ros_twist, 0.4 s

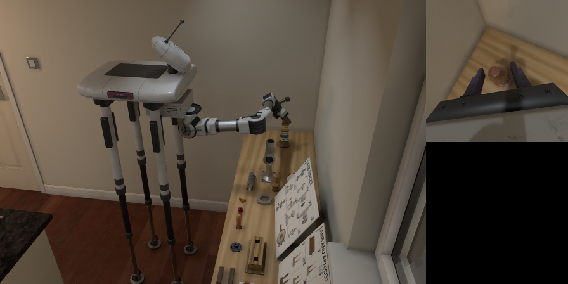R 737 439 180, 47 41 -78, 66 -75 0, 56. Base. Camera 760 -1635 1235, -20 84 -51, 98 22 -3

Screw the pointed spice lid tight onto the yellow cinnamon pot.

twist: {linear: {x: 0.002, y: 0.002, z: -0.005}, angular: {x: -0.65, y: 0.70, z: 0.04}}
gripper: {position: 0.056}
cmd_vel: {linear: {x: 0.000, y: 0.000}, angular: {z: 0.000}}
